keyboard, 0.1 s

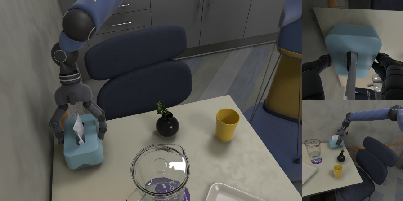R -259 642 524, 5 91 -41, 98 5 22, 103, tips 0 -63 177, 15 63 178, -15 61 178. Camera 716, -3 69 72, 100 5 0

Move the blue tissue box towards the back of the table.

> x15
